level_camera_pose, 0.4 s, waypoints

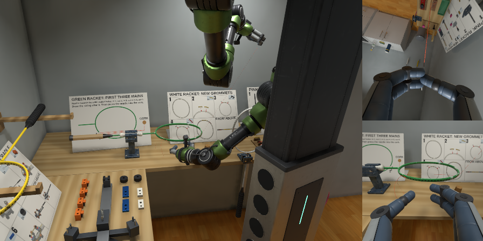R 19 651 1122, -19 24 95, 97 -10 22, 29, tips 0 -24 145, 12 22 146, -12 22 146. L 398 201 1374, 83 54 13, -24 14 96, 0, tips 0 5 128, 12 -5 130, -12 -4 130. Base. Camera 1561, 1 42 91, 100 -3 0
R505663531481524595597490522029t500500500i500500500m500500500 L599550593583554513476514596000t500500500i500500500m500500500 B500500500

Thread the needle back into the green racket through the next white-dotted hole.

R505663530481523595597490522029 L601548594582555514475513596000t500498499i500502499m500502499 B501500500
